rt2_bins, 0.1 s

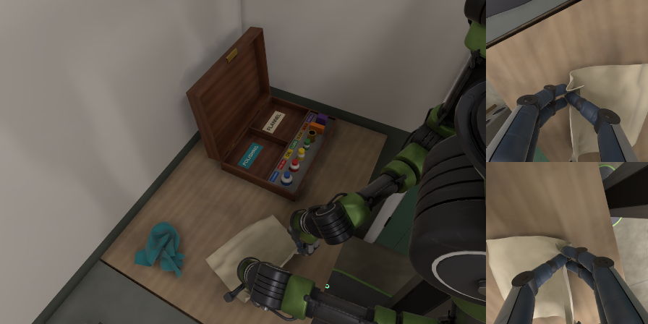R 271 28 61, -3 1 -100, -95 30 3, 0, tips 0 -9 145, 12 3 147, -12 4 146. L 326 209 61, -3 1 -100, 89 -45 -3, 0, tips 0 7 146, 12 -7 148, -12 -6 147. Base. Camera 190 446 983, 33 -52 -79, -87 -50 -3

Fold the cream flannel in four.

0 127 128 127 128 128 128 255 128 128 128 128 128 128 128 128 128 127 128 128 128 128 128 255 128 128 128 128 128 128 128 128 128 128 128 128
